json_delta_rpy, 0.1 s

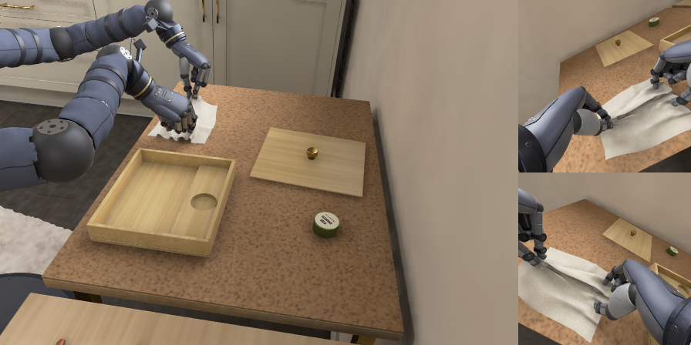R 575 187 25, 7 26 -96, 97 -25 0, 21, tips 15 22 124, 15 72 125, 6 43 73, -10 40 65, -22 39 60. L 612 327 44, -9 -26 -96, -95 31 0, 0, tips 15 -37 126, 17 -51 125, 6 -45 64, -10 -43 57, -22 -41 51. Base. Camera 619 -695 557, 14 78 -61, 99 -14 5

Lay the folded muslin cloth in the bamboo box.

{"right": {"position": {"x": -0.1, "y": -0.6, "z": -2.7}}}
